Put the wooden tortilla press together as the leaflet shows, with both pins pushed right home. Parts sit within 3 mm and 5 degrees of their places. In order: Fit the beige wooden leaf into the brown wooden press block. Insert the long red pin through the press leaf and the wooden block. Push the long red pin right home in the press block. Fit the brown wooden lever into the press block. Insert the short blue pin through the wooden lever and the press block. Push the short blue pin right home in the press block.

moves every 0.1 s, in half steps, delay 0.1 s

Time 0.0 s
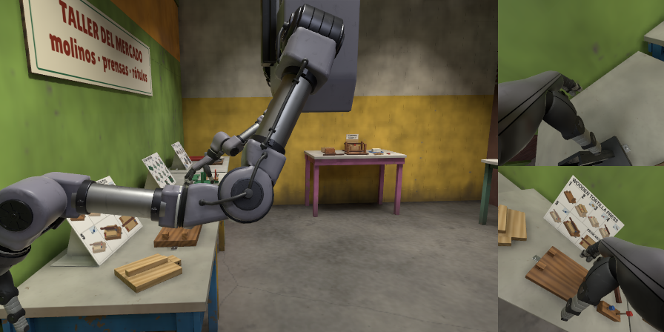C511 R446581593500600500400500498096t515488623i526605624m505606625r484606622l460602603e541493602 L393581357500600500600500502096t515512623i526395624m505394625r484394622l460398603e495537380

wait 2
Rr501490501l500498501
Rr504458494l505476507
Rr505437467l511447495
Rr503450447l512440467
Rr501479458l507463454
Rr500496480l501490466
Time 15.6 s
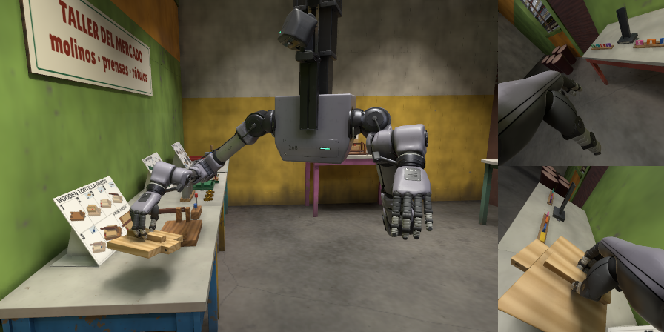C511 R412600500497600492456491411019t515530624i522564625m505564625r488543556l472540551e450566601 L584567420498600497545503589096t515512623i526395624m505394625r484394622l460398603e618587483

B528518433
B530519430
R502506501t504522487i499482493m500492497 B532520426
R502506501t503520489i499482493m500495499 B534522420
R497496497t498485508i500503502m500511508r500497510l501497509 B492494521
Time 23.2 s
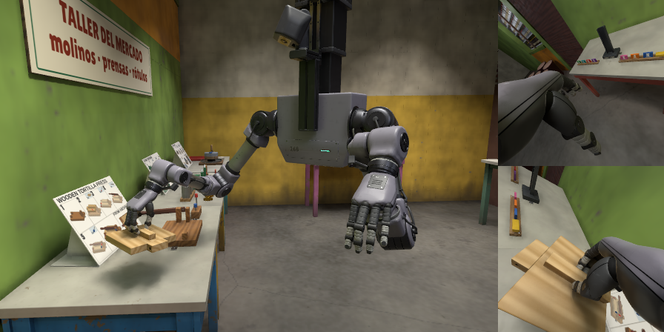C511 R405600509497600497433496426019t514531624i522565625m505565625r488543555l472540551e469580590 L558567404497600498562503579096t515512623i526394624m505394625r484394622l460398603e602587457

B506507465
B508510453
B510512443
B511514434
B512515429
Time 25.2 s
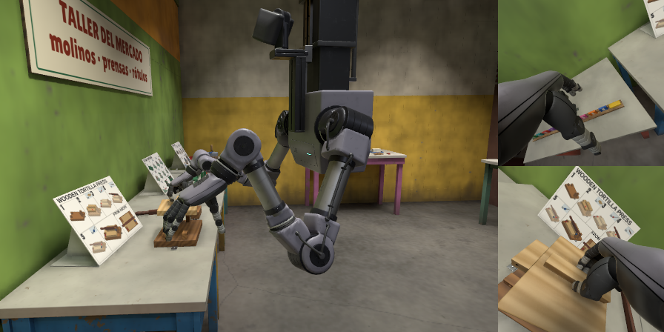C511 R419600597496600500401496488019t514531624i522565625m505565625r488543555l472540551e521580617 L467567418497600500598503520096t515512623i526394624m505394625r484394622l460398603e536587429

hold
hold
R497532500499504504500
R494564501497508507500
R497572500495506506500
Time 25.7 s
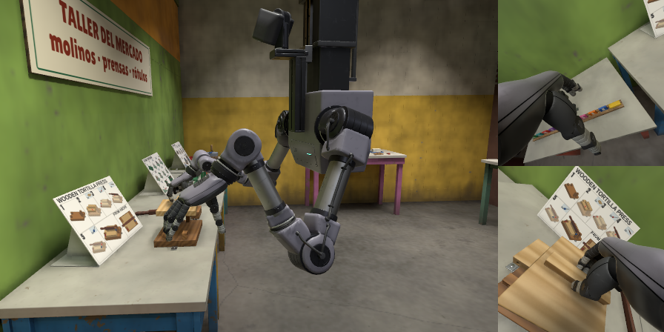C511 R419602597494600500401494489019t516531624i522566626m505565625r488543555l472540551e522582615 L467567418497600500598503520096t515512623i526394624m505394625r484394622l460398603e536587429

R499556502498504506500
R497532503
hold
hold
hold
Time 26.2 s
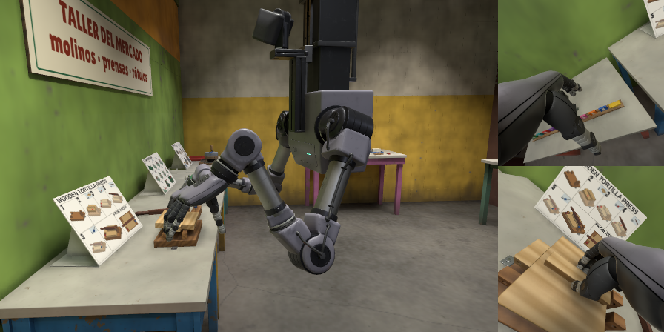C511 R418615597491600498401491493019t516531624i522566626m505565625r488543555l472540551e526586611 L467567418497600500598503520096t515512623i526394624m505394625r484394622l460398603e536587429

R499504502
R499510502497500500500
R500510500t505541478i498476490
R503506500
R510504500
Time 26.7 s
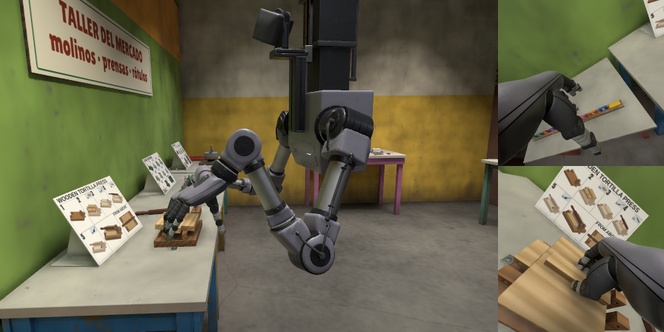C511 R418617597491600497401490493019t516531624i522566626m505565625r488543555l472540551e527586610 L467567418497600500598503520096t515512623i526394624m505394625r484394622l460398603e536587429

R516500500501500498500
R507498501501500493500
R497502500500500487500
R490508500499500489500
R491512498499498492500
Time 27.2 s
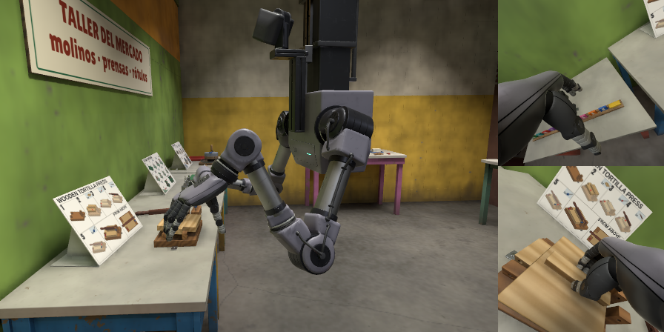C511 R420619597496600497400496493019t516531624i522565625m505564625r488543555l472540551e525586609 L467567418497600500598503520096t515512623i526394624m505394625r484394622l460398603e536587429

R494522501
R496524502501500498500
R499516502
hold
hold
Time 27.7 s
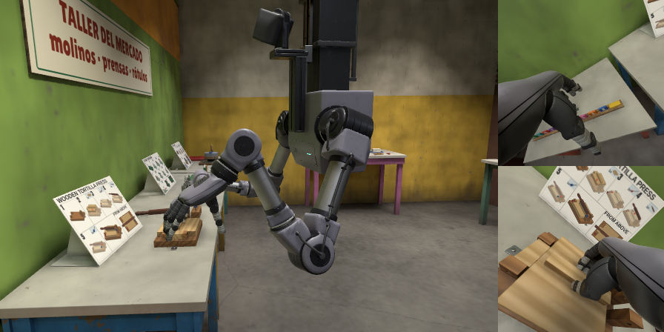C511 R419624597500600497400500493019t516531624i522565625m505565625r488543555l472540551e524587607 L467567418497600500598503520096t515512623i526394624m505394625r484394622l460398603e536587429

R498500499t503533485i499482493m500484493
Rt501512497i500494498m500494498
Rt501500500i500501500m500501500
Rt500499500
R500500500i500501500m500501500
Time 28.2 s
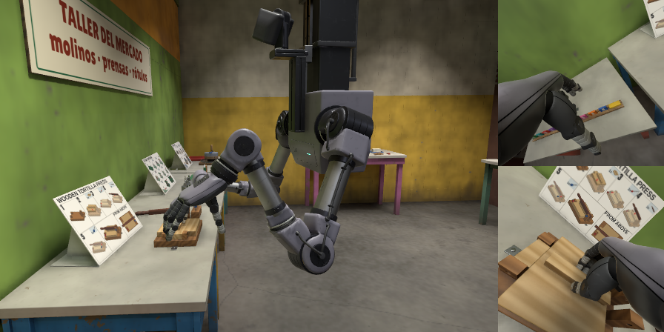C511 R419624597499600497400499493023t516528625i522567625m505566625r488543555l472540551e524588606 L467567418497600500598503520096t515512623i526394624m505394625r484394622l460398603e536587429

Ri500501500
Rt500498500i500503500m500503500
Rt500493500i501506500m500507500r500499503l500499502
Rt500489500i501508500m500509500r500497506l500499504
Rt500492500r500498507l500499504
Rt500497500i500502500m500503500r500498506l500499505
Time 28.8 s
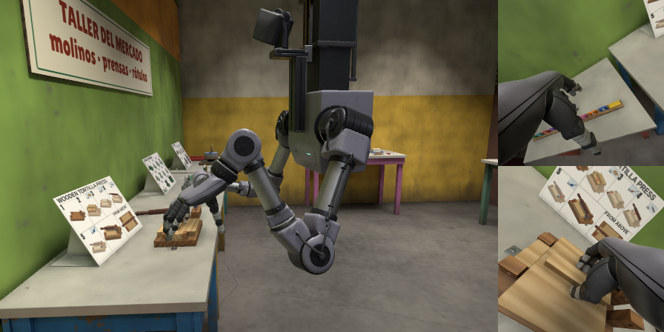C511 R419624597499600497400499493040t515520625i523574626m505574625r488541560l473539554e524588606 L467567418497600500598503520096t515512623i526394624m505394625r484394622l460398603e536587429

Rr500500504l500499504
Rm500499500r500500503l500499504
hold
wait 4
R503500500
hold
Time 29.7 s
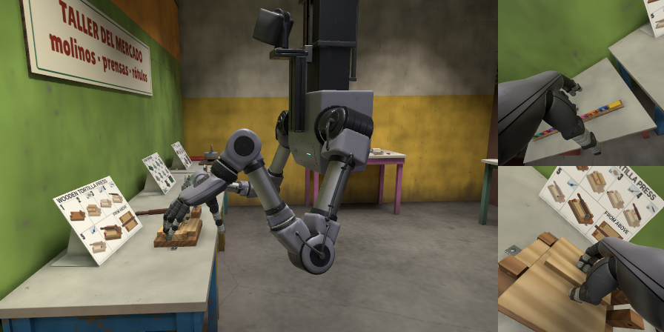C511 R419624597500600497400499493042t515518625i523575626m505575625r489540566l473538559e524588606 L467567418497600500598503520096t515512623i526394624m505394625r484394622l460398603e536587429

hold
hold
R499462504501502498500
R502426514504504498500
R500424541511514496500
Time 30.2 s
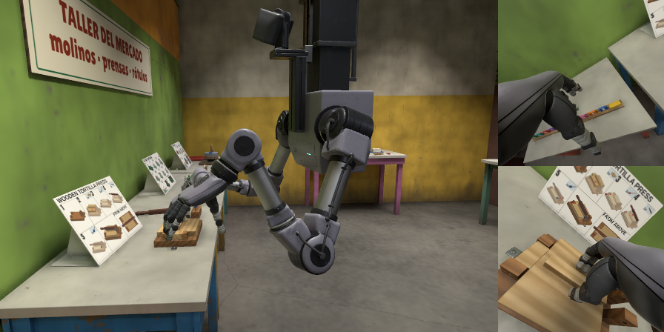C511 R420617598500600499400500494042t515518625i523575626m505575625r489540566l473538559e523586610 L467567418497600500598503520096t515512623i526394624m505394625r484394622l460398603e536587429

R502448571516524493500
R504472588519528489500
R505486596522530489500
R506492597524530489500
R505492599524530489500
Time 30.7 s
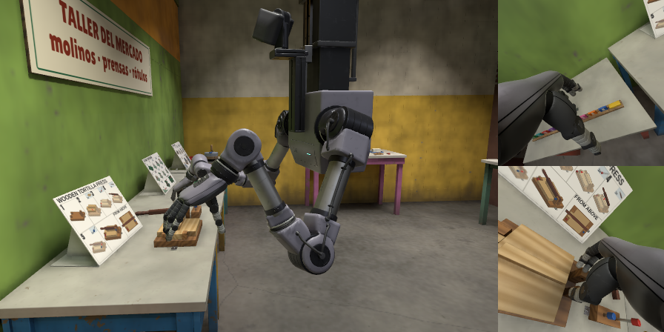C511 R421609618508599513402506517042t515518625i523575626m505575625r489540566l473538559e520580617 L467567418497600500598503520096t515512623i526394624m505394625r484394622l460398603e536587429

R503492598523530488500
R505492596524530489500
R505490596524532489500
R506492592523530490500
R508492596524530489500
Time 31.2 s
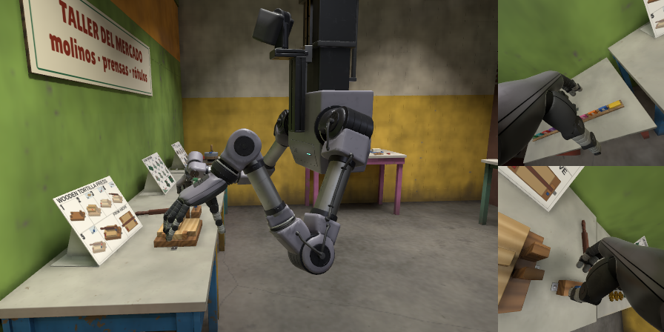C511 R423606645525593528411510545042t515518625i523575626m505575625r489540566l473538559e513576619 L467567418497600500598503520096t515512623i526394624m505394625r484394622l460398603e536587429

R508494596524530489500
R505494596524530489500
R502498594523530490500
R503510585520526491500
R503522567519520492500
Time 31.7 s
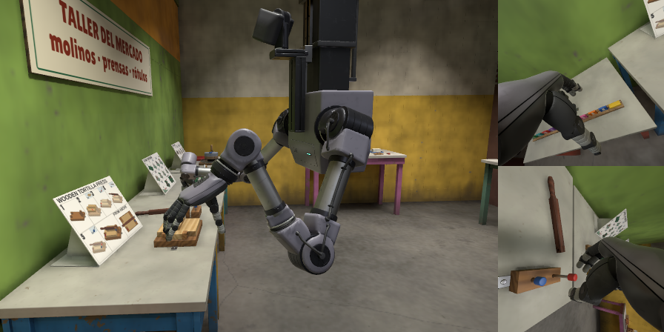C511 R425604671542583536429506570042t515518625i523575626m505575625r489540566l473538559e502571616 L467567418497600500598503520096t515512623i526394624m505394625r484394622l460398603e536587429

R502518535512512494500
R501510511
R499504502
hold
hold
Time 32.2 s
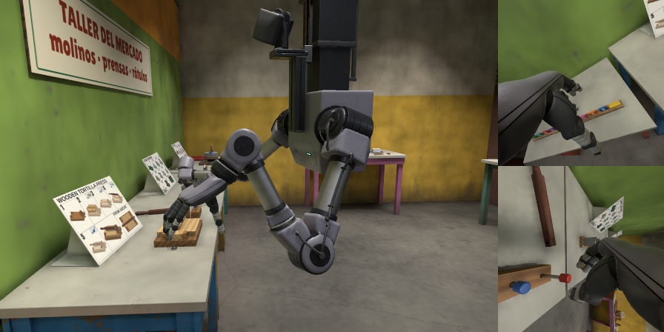C511 R426607678548579538434503575042t515518625i523575626m505575625r489540566l473538559e495568613 L467567418497600500598503520096t515512623i526394624m505394625r484394622l460398603e536587429

hold
hold
R503514497t500503500i500498500m500499500
R503528493500498500500t500508499i500495499m500496499r500500499l500500499
R503536493t500503500i500498500m500498500r500500501l500499500
R501530498t500499500i500501500m500500501
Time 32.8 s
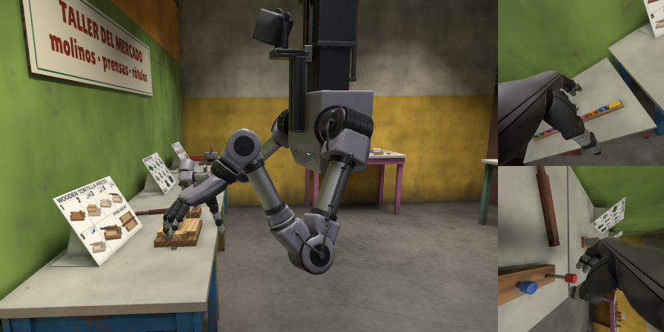C511 R426611677547579539434503575034t515523624i523572625m505573625r489540565l473538559e495569612 L467567418497600500598503520096t515512623i526394624m505394625r484394622l460398603e536587429

R500518500m500501500r500500501l500500501
Ri500501500m500501500
hold
Rt500502500i500498500m500498500
Rt500505500i500495500m500495500
Rm500495500
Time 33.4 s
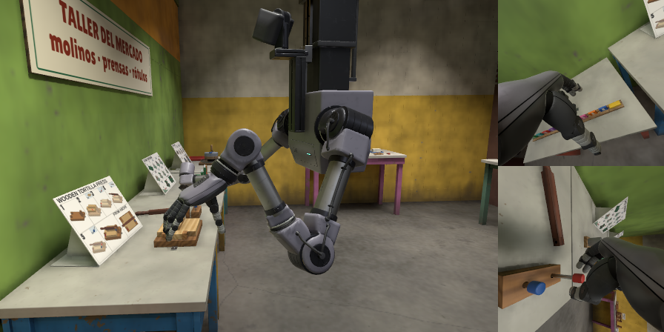C511 R426614677547579539434503575036t515522624i523573625m505572625r489540566l473538560e495570611 L467567418497600500598503520096t515512623i526394624m505394625r484394622l460398603e536587429

Rt500504500i500495500m500495500
Rt500504500i500495500m500495500
Rt500504500i500495500m500495500
Rt500504500i500495500m500495500
Rt500504500i500495500m500495500
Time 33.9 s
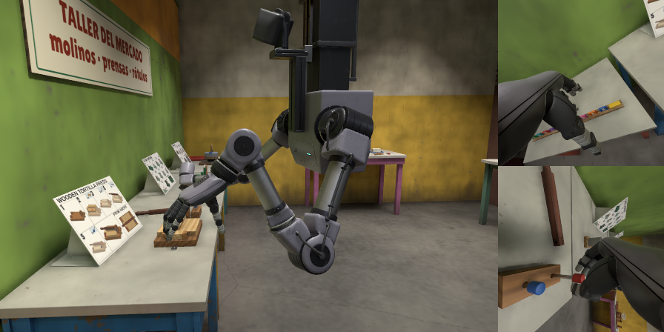C511 R426614677547579539433503575022t515528624i522565625m505565625r489540566l473538560e495570611 L467567418497600500598503520096t515512623i526394624m505394625r484394622l460398603e536587429

Rt500504500i500495500m500495500
Rt499504500i499495500m500495500
Rt499500500m500497500
Rt501517494i499492497m500493496r500500498l500500498
Rt504534485i499485494m500486492r500500497
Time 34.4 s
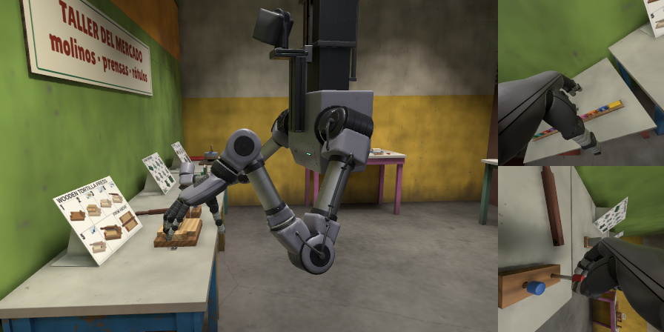C511 R426614677547579539433503575014t515530625i521559626m505559626r489540566l473538560e495570611 L467567418497600500598503520096t515512623i526394624m505394625r484394622l460398603e536587429

Rt507544476i498480490m500480488r500500497l500500497
Rt506541477i498479490r500500497
Rt507542477i498478490m500478488r500500497l500500498
Rr500500497l500500498
Rr500500497l500500498
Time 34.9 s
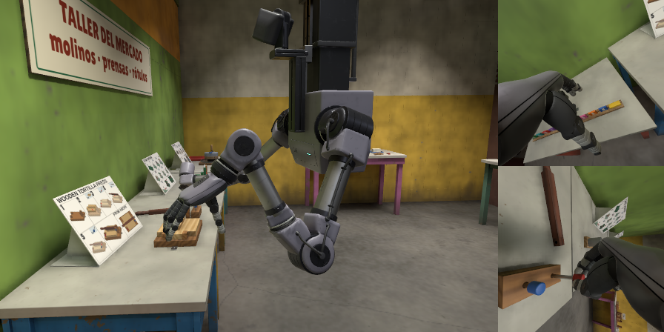C511 R426614677547579539433503575009t515534624i521558625m505559625r489540562l473538557e495570611 L467567418497600500598503520096t515512623i526394624m505394625r484394622l460398603e536587429

hold
R500494500t506539479m500479488r500501497l500501498
R500462500
R501428498499500502500t506538480i498479490m500480488r500501498l500501498
R501410493498504506500i498479491m500480489r500501499l500501498
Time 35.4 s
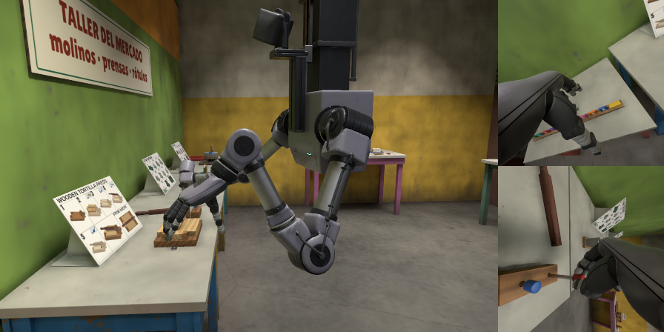C511 R426609676547579539433503575009t515534624i521558625m505559625r488541557l473539553e496569612 L467567418497600500598503520096t515512623i526394624m505394625r484394622l460398603e536587429

R501412483492506509500t506537481r500501499
R498434468486510517500r500501499
R500458456481514523500l500501499
R500480449479516526500
R499492448477516528500
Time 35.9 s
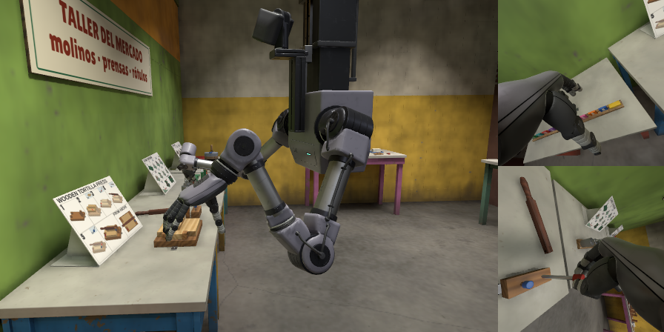C511 R426592668536589527439501579009t515534624i521558625m505558625r488543556l472540551e500567619 L467567418497600500598503520096t515512623i526394624m505394625r484394622l460398603e536587429

R496496448477518528500t506536482i498480491m500481489
R497496449477518528500
R497498449477516528500
R499498448477516528500
R497498446477516528500
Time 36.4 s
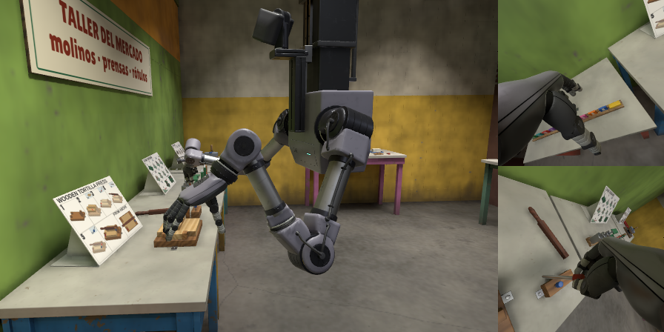C511 R424592654514599504451503587009t515534624i521558625m505558625r488543556l472540551e508567625 L467567418497600500598503520096t515512623i526394624m505394625r484394622l460398603e536587429

R497498446477516528500
R497498446477516528500
R499500448476516527500
R500500446476516530500
R502498450479514526500
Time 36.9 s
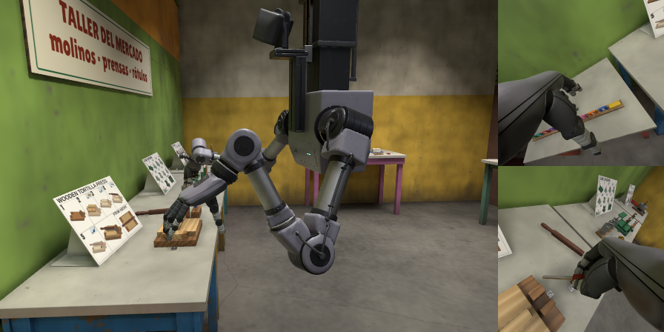C511 R423591639488598485463510592009t515534624i521558625m505558625r488543556l472540551e517565632 L467567418497600500598503520096t515512623i526394624m505394625r484394622l460398603e536587429

R501498467486508517500
hold
hold
R500500500498500499500
hold
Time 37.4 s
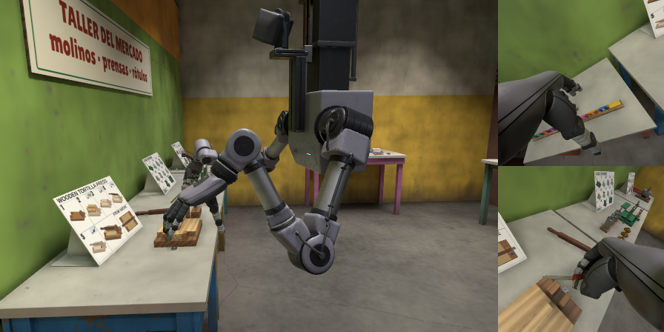C511 R422591633477595478466513593009t515534624i521558625m505558625r488543556l472540551e522563635 L467567418497600500598503520096t515512623i526394624m505394625r484394622l460398603e536587429

hold
hold
B497507497
B492518491
B487531484
B483543479
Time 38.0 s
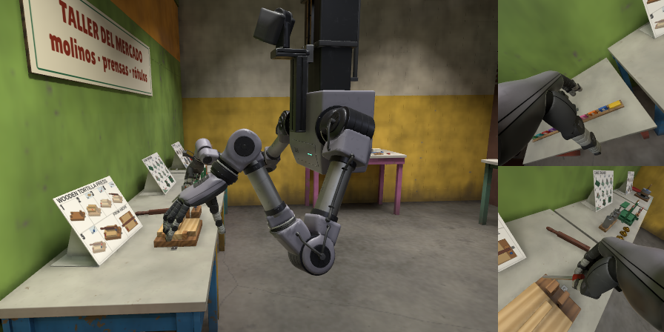C511 R425590632477595478467514593009t515534624i521558625m505558625r488543556l472540551e525563633 L467567417496600500598503518096t515512623i526394624m505394625r484394622l460398603e537587427

B480551475
B477557472
B477558471
B477557471
B480552474
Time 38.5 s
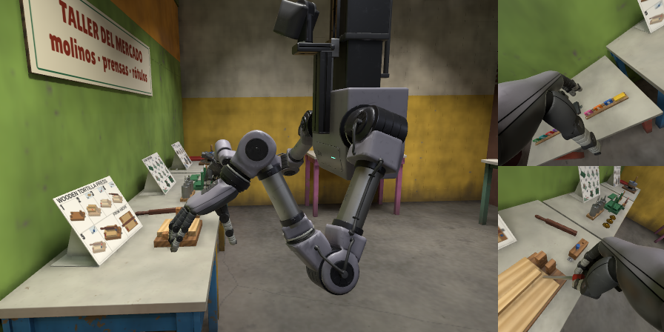C511 R456591618475595480477514596009t515534624i521558625m505558625r488543556l472540551e557563607 L475567399497600500600503508096t515512623i526394624m505394625r484394622l460398603e545587400

B483543479
B487533483
B492520490
hold
hold
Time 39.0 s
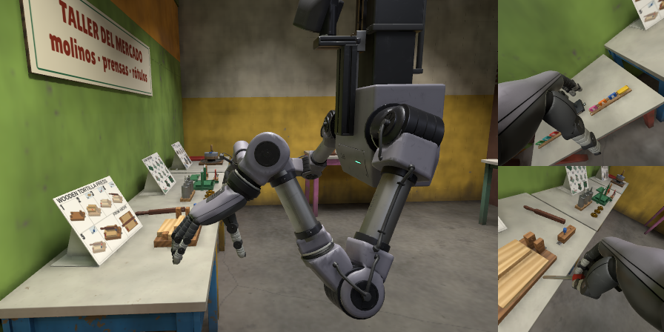C511 R473591608473595482483514598009t515534624i521558625m505558625r488543556l472540551e570563593 L479567388497600501600503502096t515512623i526394624m505394625r484394622l460398603e548587388

hold
hold
R501502498
hold
hold
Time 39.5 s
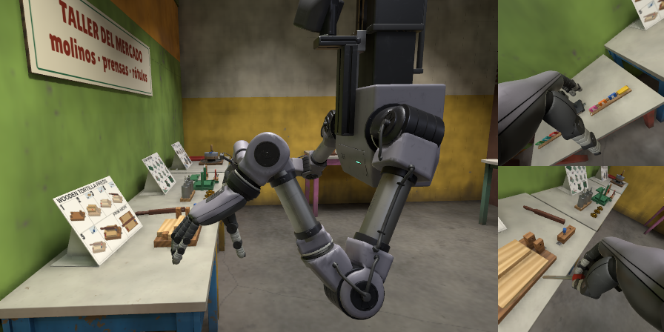C511 R472591608473595482483514598009t515534624i521558625m505558625r488543556l472540551e570563593 L478567389497600501600503502096t515512623i526394624m505394625r484394622l460398603e548587388

hold
R500504497499502502500
R496522479493506512500
R495542458488512524500
R495554445486514530500
